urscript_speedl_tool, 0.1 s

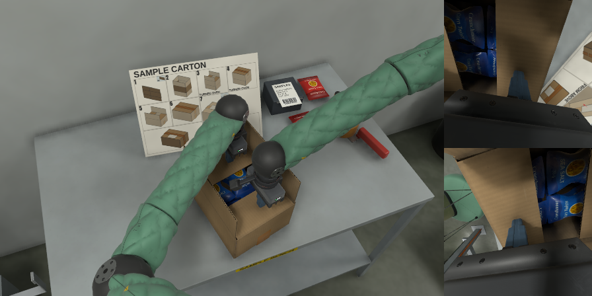R 125 973 547, 0 100 1, -51 -1 86, 0. L 38 972 699, 0 100 0, -46 0 89, 0. Base. Camera 1110, 1 80 60, 100 -2 0

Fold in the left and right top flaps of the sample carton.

speedl(in_tool([-0.003, -0.008, 0.041, 0.00, 0.00, 0.00]), a=5) # right
rq_move(252) # right
speedl(in_tool([0.000, 0.001, 0.038, 0.00, 0.00, 0.00]), a=5) # left
rq_move(254) # left
set_base([0.000, 0.000, 0.00])
